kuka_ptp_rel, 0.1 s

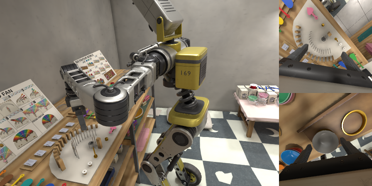R joints 86 55 -100 110 -97 78 -122, 412 -231 64, 1 0 -100, -3 -100 0, 95. L joints 94 105 -87 128 -86 96 -109, 265 420 172, 0 0 -100, -74 67 0, 110. Torso joints 377. Base. Camera -275 787 552, 50 -75 -43, -85 -51 -9

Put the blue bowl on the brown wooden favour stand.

R: PTP_REL {A1 0.59, A2 -1.09, A3 0.65, A4 0.72, A5 0.64, A6 1.05, A7 2.64}
L: PTP_REL {A1 -0.01, A2 -0.07, A3 -0.01, A4 -0.04, A5 0.00, A6 0.01, A7 0.03}
